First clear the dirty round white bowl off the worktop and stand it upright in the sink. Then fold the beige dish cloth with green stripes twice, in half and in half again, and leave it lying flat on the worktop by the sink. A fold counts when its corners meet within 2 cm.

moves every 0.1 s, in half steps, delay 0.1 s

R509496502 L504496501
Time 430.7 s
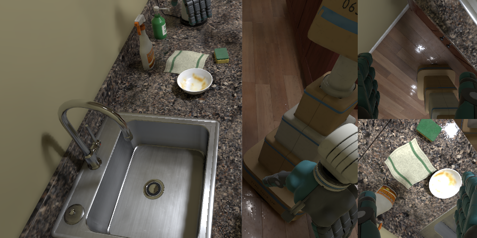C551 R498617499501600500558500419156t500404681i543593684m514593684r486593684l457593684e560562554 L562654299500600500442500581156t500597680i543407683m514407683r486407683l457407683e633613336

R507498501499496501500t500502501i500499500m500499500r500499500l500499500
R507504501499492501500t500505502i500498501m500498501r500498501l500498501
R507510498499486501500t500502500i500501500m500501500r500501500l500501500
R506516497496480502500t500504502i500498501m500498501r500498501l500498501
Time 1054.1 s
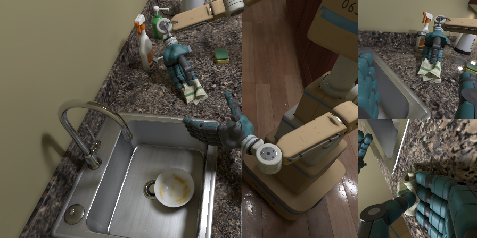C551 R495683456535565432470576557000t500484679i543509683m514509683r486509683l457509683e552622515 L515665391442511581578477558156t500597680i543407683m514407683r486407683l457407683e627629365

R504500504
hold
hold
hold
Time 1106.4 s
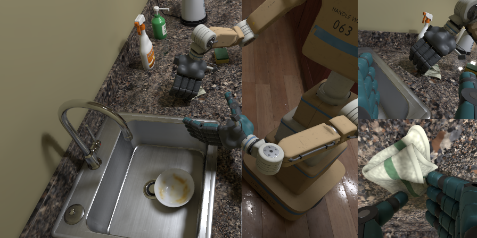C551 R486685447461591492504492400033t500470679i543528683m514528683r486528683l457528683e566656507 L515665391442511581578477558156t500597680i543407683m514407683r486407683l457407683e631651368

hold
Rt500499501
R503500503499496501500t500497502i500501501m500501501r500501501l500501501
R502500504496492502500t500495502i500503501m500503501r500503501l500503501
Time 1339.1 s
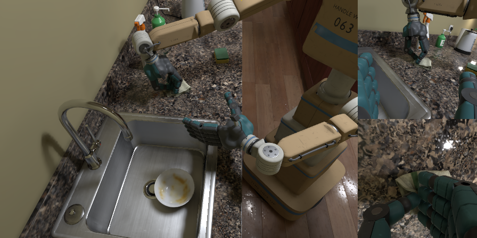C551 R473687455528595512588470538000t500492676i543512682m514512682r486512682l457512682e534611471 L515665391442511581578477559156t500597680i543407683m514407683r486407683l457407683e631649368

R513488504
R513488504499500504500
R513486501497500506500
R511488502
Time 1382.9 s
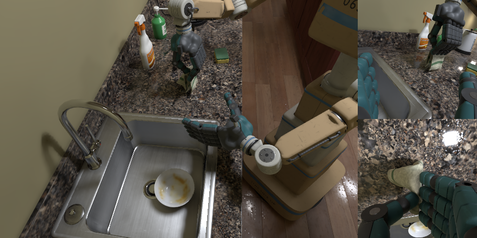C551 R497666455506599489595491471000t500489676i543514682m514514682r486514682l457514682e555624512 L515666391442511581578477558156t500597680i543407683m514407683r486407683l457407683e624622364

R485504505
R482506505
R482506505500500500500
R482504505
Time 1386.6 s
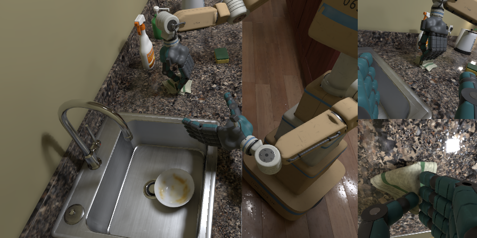C551 R485679458509599494596489475000t500489676i543514682m514514682r486514682l457514682e552623503 L515666391442511581578477558156t500597680i543407683m514407683r486407683l457407683e624622364

R490490505499500499500
R489492506
R489492506
R489494506500498500500
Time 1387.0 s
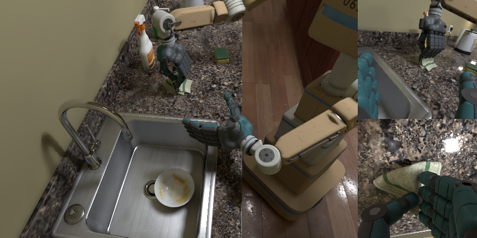C551 R481678460510599493596488475000t500489676i543514682m514514682r486514682l457514682e549620501 L515666391442511581578477558156t500597680i543407683m514407683r486407683l457407683e624622364

R489496503
R489498503501498499500
R489498503
R492498503501500499500
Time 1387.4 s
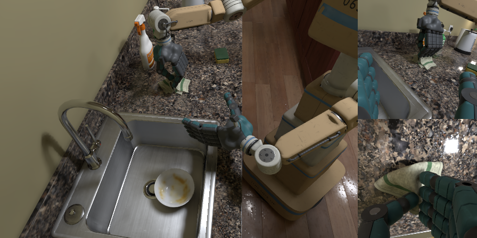C551 R478679461512599494596487477000t500489676i543514682m514514682r486514682l457514682e547618499 L515666391442511581578477558156t500597680i543407683m514407683r486407683l457407683e624622364

R494496503
R497494503500500500500
hold
R503494500
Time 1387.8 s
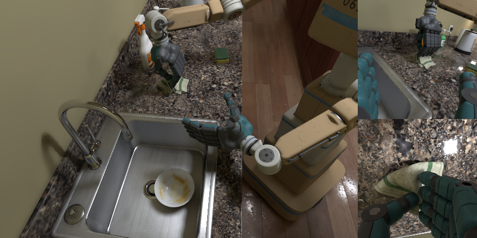C551 R476679461513599494596486477000t500489676i543514682m514514682r486514682l457514682e546616497 L515666391442511581578477558156t500597680i543407683m514407683r486407683l457407683e624622364

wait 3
R507496498
R511496497500500503500
R514496497502500504500
R515498498503500506500
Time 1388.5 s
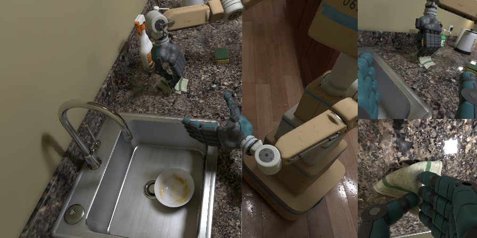C551 R477679461512599494596487477000t500489676i543514682m514514682r486514682l457514682e546617498 L515666391442511581578477558156t500597680i543407683m514407683r486407683l457407683e624622364

R515500498
R515500498502500504500
R514502499502500504500
R514502497503500506500
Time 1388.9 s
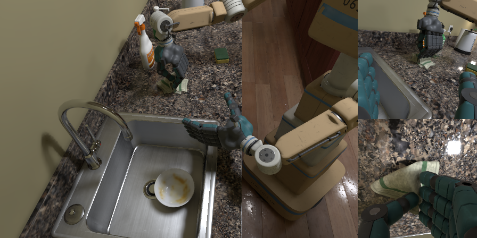C551 R479679460508600496597491477000t500489676i543514682m514514682r486514682l457514682e549620500 L515666391442511581578477558156t500597680i543407683m514407683r486407683l457407683e624622364

R514502497503500506500
R514502497502498504500
R513502498502498504500
R513504498502500504500
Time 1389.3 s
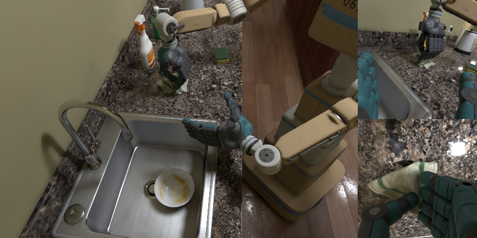C551 R481681460505600497597495477000t500489676i543514682m514514682r486514682l457514682e552623501 L515666391442511581578477558156t500597680i543407683m514407683r486407683l457407683e624622364

R511504497503500506500
R510506498
R508506497503498503500
R506508500
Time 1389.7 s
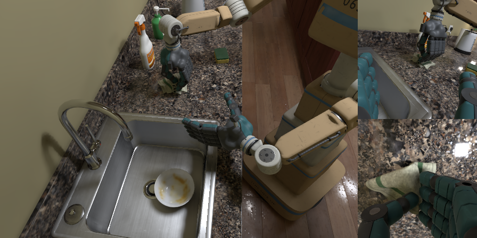C551 R483683459501600499597498477000t500489676i543514682m514514682r486514682l457514682e554626501 L515666391442511581578477558156t500597680i543407683m514407683r486407683l457407683e624622364

R504506501
R504506501
R503504500
R501502499
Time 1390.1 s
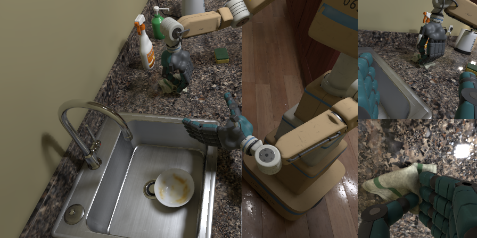C551 R483685459501600500598499478000t500489676i543514682m514514682r486514682l457514682e555627501 L515666391442511581578477558156t500597680i543407683m514407683r486407683l457407683e624622364

R501498499
hold
hold
R506496500500500503500t500509496i500495498m500495498r500495498l500495498
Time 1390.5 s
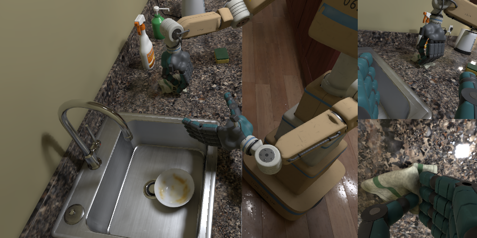C551 R483685459501600500598499478000t500489676i543514682m514514682r486514682l457514682e555627500 L515666391442511581578477558156t500597680i543407683m514407683r486407683l457407683e624622364

R508496500t500501500i500499500m500499500r500499500l500499500
R510498501500500500500t500490503i500505501m500505501r500505501l500505501
R507500501500500497500t500488504i500505501m500505501r500505501l500505501
Rt500482504i500509501m500510501r500510501l500509501
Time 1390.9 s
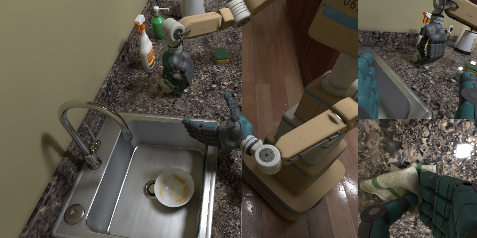C551 R484685459500600500598500478005t500486677i543516683m514516683r486516683l457516683e556628501 L515666391442511581578477558156t500597680i543407683m514407683r486407683l457407683e624622364

R503500497500500497500t500487504i500503501m500504501r500504501l500503501
R504500498t500483502i500507500m500507500r500507500l500507500
R503500500t500488502i500502500m500502500r500502500l500502500
Rt500484501i500507500m500507500r500507500l500507500
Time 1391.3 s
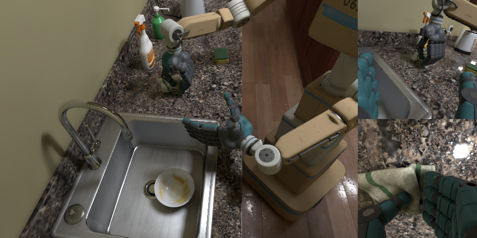C551 R484686459502600500598498478029t500470681i543524684m514524684r486524684l457524684e555627500 L515666391442511581578477558156t500597680i543407683m514407683r486407683l457407683e624622364

R504498501499500501500t500490501i500503500m500503500r500503500l500503500
R504498501t500487500i500508500m500508500r500508500l500508500
R503498500t500490499
hold
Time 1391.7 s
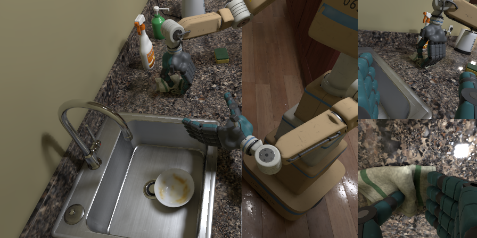C551 R484687459501600500598499478044t500460681i543530684m514530684r486530684l457530684e556628501 L515666391442511581578477558156t500597680i543407683m514407683r486407683l457407683e624622364

Rt500496499
Rt500502500i500498500m500498500r500498500l500498500
Rt500505500
hold
hold
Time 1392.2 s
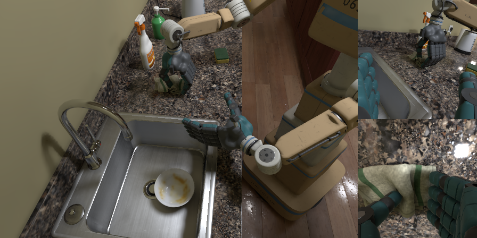C551 R484687459502600500598498478048t500457680i543531684m514531684r486531684l457531684e555628501 L515666391442511581578477558156t500597680i543407683m514407683r486407683l457407683e624622364

hold
Rt500503500i500499500m500499500r500499500l500499500
R504494501501500499500
R503494500i500501500m500501500r500501500l500501500
R500492500501500496500t500502500i500504500m500504500r500504500l500504500
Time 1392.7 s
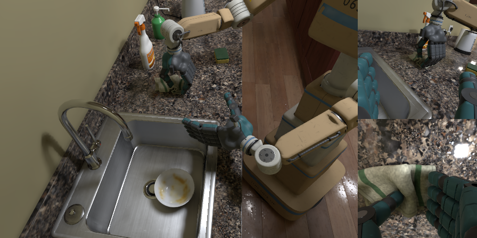C551 R484687459502600500598498478044t500460681i543530684m514530684r486530684l457530684e555627500 L515666391442511581578477558156t500597680i543407683m514407683r486407683l457407683e624622364

R499488499504500493500
R497486500505502491500i500503500m500503500r500503500l500503500
R496488499507502490500
R493492502508500491500t500506500i500496500m500496500r500496500l500496500
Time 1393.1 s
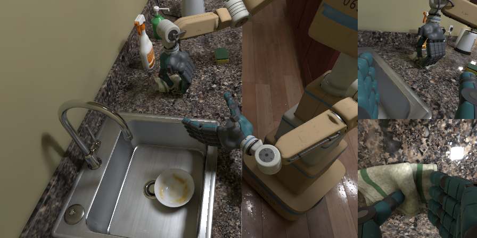C551 R483685459507600502597494478046t500461681i543534684m514534684r486534684l457534684e552625497 L515666391442511581578477558156t500597680i543407683m514407683r486407683l457407683e624622364

R492494500510500493500
R493498502511500494500i500494500m500494500r500494500l500494500
R494498500510498495500t500506500i500495500m500495500r500495500l500495500
R496496502508500497500t500505500i500495500m500495500r500495500l500495500
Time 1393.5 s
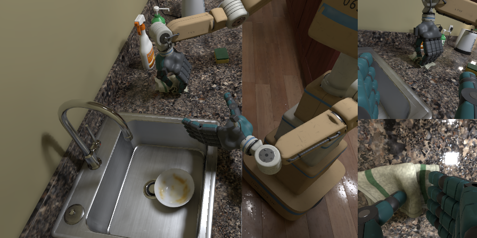C551 R481685459514599509597488477038t500466681i543530684m514530684r486530684l457530684e548620489 L515666391442511581578477558156t500597680i543407683m514407683r486407683l457407683e624622364

R499496501504500498500t500505500
R501496501503500500500t500504499
Rt500502500i500499500m500499500r500499500l500499500
Rt500503499i500498499m500498499r500498499l500498499
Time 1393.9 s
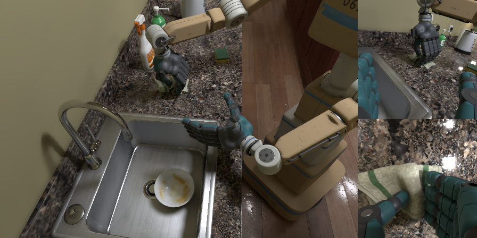C551 R479686460516598513596487477029t500471680i543525684m514525684r486525684l457525684e546617485 L515666391442511581578477558156t500597680i543407683m514407683r486407683l457407683e624622364

R506496500500500500500t500504499
hold
Ri500499500m500499500r500499500l500499500
hold
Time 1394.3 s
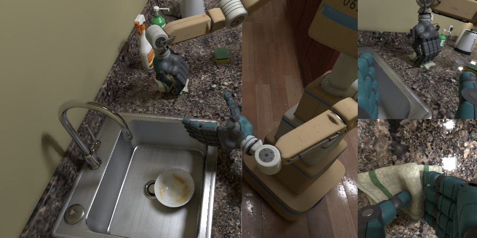C551 R479686459516598513596487477024t500474680i543523683m514523683r486523683l457523683e545617485 L515666391442511581578477558156t500597680i543407683m514407683r486407683l457407683e624622364

R506498500
R507500501500496503500
R507502501500496506500t500499500
R507504501502498507500
R507502501
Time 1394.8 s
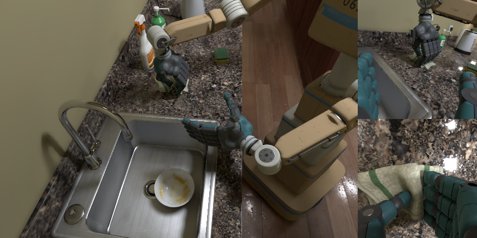C551 R479687460514598514597489479023t500474679i543523683m514523683r486523683l457523683e547619485 L515666391442511581578477558156t500597680i543407683m514407683r486407683l457407683e624622364

R506500500500500503500
hold
R504498501
hold
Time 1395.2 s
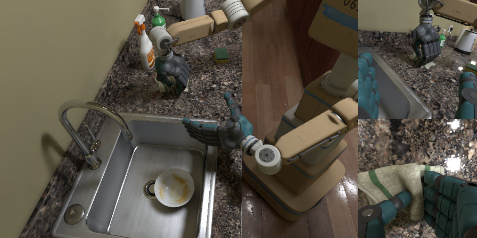C551 R480687460512598514597492479023t500474679i543523683m514523683r486523683l457523683e548620486 L515666391442511581578477558156t500597680i543407683m514407683r486407683l457407683e624622364

hold
R504498501501502501500
R501498501t500497501i500502501m500502501r500502501l500502501
R500498503t500495501i500505500m500505500r500505500l500505500
R499498501500502503500i500504500m500504500r500504500l500504500
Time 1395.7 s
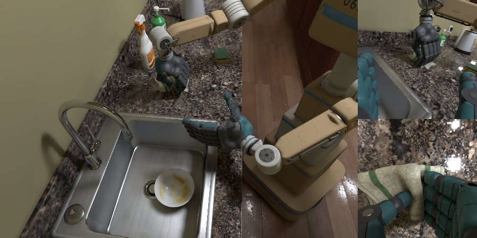C551 R479687460511598514597492478025t500474679i543525683m514525683r486525683l457525683e548620486 L515666391442511581578477558156t500597680i543407683m514407683r486407683l457407683e624622364

R500498503t500491501i500506500m500506500r500507500l500507500
R501498501t500493501i500503500m500503500r500504500l500504500
R501498501t500489501i500505500m500505500r500508500l500508500
R500498500501502501500i500502500m500502500r500506500l500506500
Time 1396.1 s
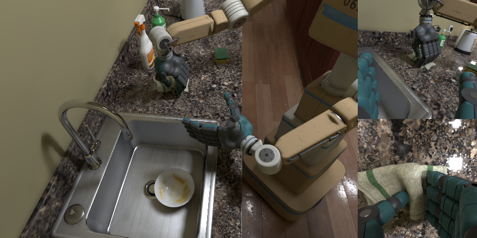C551 R478687460510598514597493477037t500468680i543530683m514530683r486530683l457530683e548620486 L515666391442511581578477558156t500597680i543407683m514407683r486407683l457407683e624622364

R499500501t500488501i500504500m500504500r500509500l500509500
R500500503
R502500504t500489500i500503500m500503500r500509500l500509500
R502500504499502501500t500489500i500503500m500503500r500509500l500509500
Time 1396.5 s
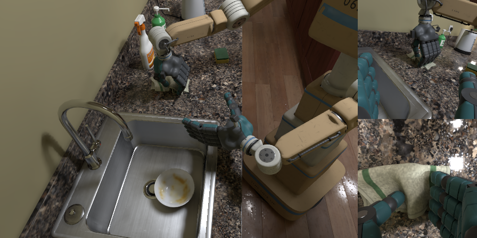C551 R477687460510598515597494476051t500460680i543536683m514536683r486536683l457536683e547619485 L515666391442511581578477558156t500597680i543407683m514407683r486407683l457407683e624622364

R500500503t500490500i500502500m500503500r500509500l500509500
R502500504t500490500i500503500m500503500r500510500l500510500
R502500504
R500500503t500492500i500502500m500502500r500509500l500509500
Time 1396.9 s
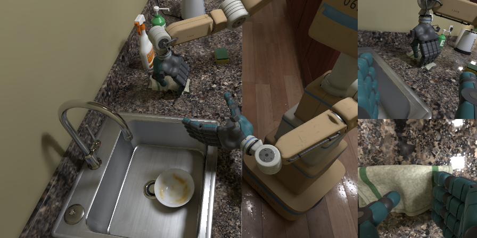C551 R476687460509599514597495476064t500452680i543542683m514542683r486542683l457542683e547619486 L515666391442511581578477558156t500597680i543407683m514407683r486407683l457407683e624622364

R500500503501502501500t500496500r500504500l500504500
R500500503t500499500i500498500m500498500r500502500l500502500
R500498500t500502500i500500501m500500501
R499498501i500499500m500499500r500499500l500499500
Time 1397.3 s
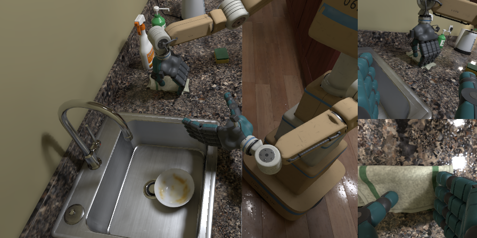C551 R475687461508599515597496475070t500449680i543545683m514545683r486545683l457545683e547619485 L515666391442511581578477558156t500597680i543407683m514407683r486407683l457407683e624622364

hold
Rt500501501
Rt500501501
Ri500499500m500499500r500499500l500499500
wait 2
R506500503501500501500
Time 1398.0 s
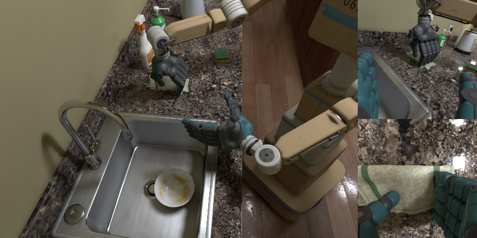C551 R475687461508599515597496475067t500452680i543544683m514544683r486544683l457544683e546618485 L515666391442511581578477558156t500597680i543407683m514407683r486407683l457407683e624622364

R506500503502500504500t500499500i500501500m500501500r500501500l500501500
R504500504t500497500i500504500m500504500r500504500l500504500
R502500504i500503500m500503500r500503500l500503500
R500500503t500493500i500506500m500506500r500506500l500506500
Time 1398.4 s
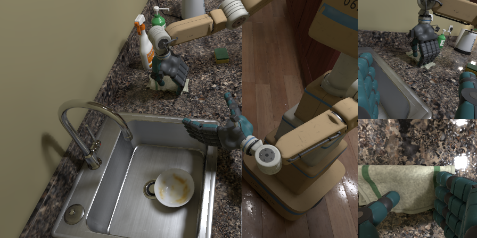C551 R474687461506599515597498475069t500451680i543546683m514546683r486546683l457546683e547619486 L515666391442511581578477558156t500597680i543407683m514407683r486407683l457407683e624622364

R500500503t500495500i500502500m500502500r500504500l500504500
R500498503501502501500t500491500i500505500m500505500r500508500l500508500
R502498504t500493500i500502500m500502500r500505500l500505500
R500498503t500489500i500505500m500505500r500509500l500509500
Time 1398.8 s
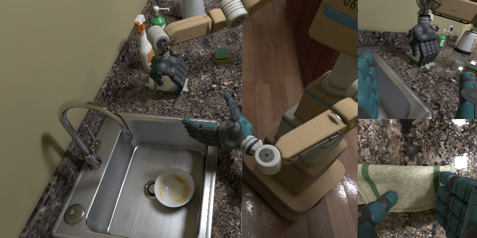C551 R473687461507599515597498474077t500447680i543551683m514551683r486551683l457551683e546618485 L515666391442511581578477558156t500597680i543407683m514407683r486407683l457407683e624622364

R500498503t500492500i500502500m500502500r500506500l500506500
R500498503t500489499i500505500m500505500r500510500l500510500
R503498503t500490499r500509500l500509500
hold
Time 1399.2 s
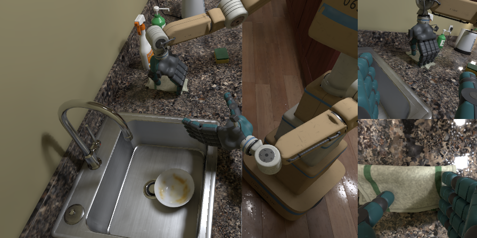C551 R472687462506599515597498474091t500440680i543556683m514556683r486556683l457556683e546617485 L515666391442511581578477558156t500597680i543407683m514407683r486407683l457407683e624622364

Rt500494500r500506500l500506500
Rt500499500r500503500l500503500
Rt500504501r500499500l500499500
Rt500505500r500498500l500498500
hold
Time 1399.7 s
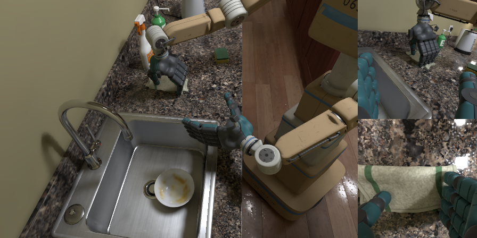C551 R472687462506599515597498474097t500436680i543558683m514558683r486558683l457558683e546617485 L515666391442511581578477558156t500597680i543407683m514407683r486407683l457407683e624622364

Rt500504500
Ri500498500m500498500
Rr500498500l500498500
R504492501499500501500
R504482501496500502500
R506472503493498502500
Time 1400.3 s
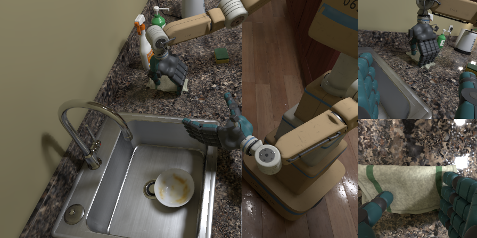C551 R472687462506599515597498474092t500439680i543557683m514557683r486557683l457557683e546617485 L515666391442511581578477558156t500597680i543407683m514407683r486407683l457407683e624622364

R506466503490496502500i500499500m500499500r500499500l500499500
R506466503490486502500i500501500m500501500r500501500l500501500
R506470500490474502500
R504504498503508500500
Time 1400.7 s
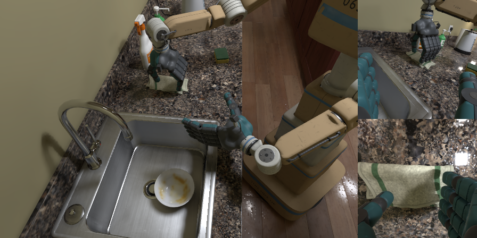C551 R473682462504600509598498479091t500440680i543556683m514556683r486556683l457556683e546618491 L515666391442511581578477558156t500597680i543407683m514407683r486407683l457407683e624622364

hold
hold
hold
hold
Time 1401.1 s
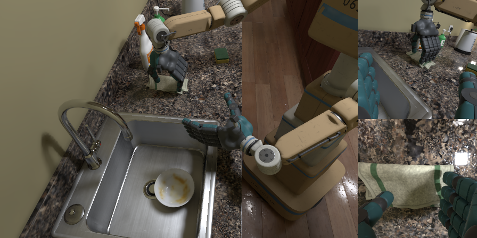C551 R473683462505599510597498476091t500440680i543557683m514557683r486557683l457557683e546618490 L515666391442511581578477558156t500597680i543407683m514407683r486407683l457407683e624622364

R506492503500496500500i500499500m500499500r500499500l500499500
R506490500499490501500
R504484498496482502500
R506480500493476502500
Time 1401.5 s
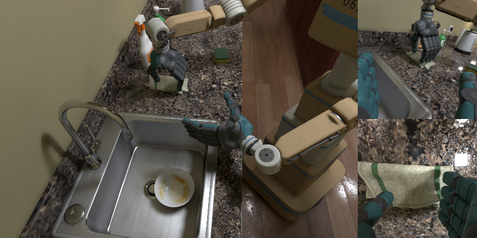C551 R473682462504599510598498481091t500440680i543556683m514556683r486556683l457556683e547619491 L515666391442511581578477558156t500597680i543407683m514407683r486407683l457407683e624622364

R504478501492472503500
R506478500492470503500
R506476500492468503500
R506480500492466500500
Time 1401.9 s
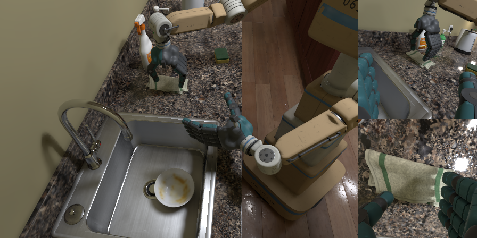C551 R473678462500600505600500500091t500440680i543556683m514556683r486556683l457556683e548619496 L515666391442511581578477558156t500597680i543407683m514407683r486407683l457407683e624622364

R506484500492466500500
R504486498492468503500
R504488501494468503500
R504488501496468502500
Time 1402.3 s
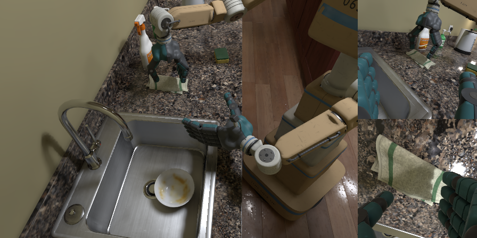C551 R473675461498600498596502529091t500440680i543556683m514556683r486556683l457556683e548619501 L515666391442511581578477558156t500597680i543407683m514407683r486407683l457407683e624622364

R504490498497466500500
R503492497499466501500
R503492497501466501500
R503492500501466501500t500501500
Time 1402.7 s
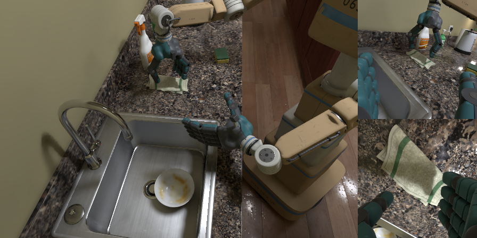C551 R473674461498600496587503550091t500440680i543556683m514556683r486556683l457556683e548619502 L515666391442511581578477558156t500597680i543407683m514407683r486407683l457407683e624622364

R504492498500466503500t500502500
R504494501500466503500
R504494501499466501500
R501494501499468501500
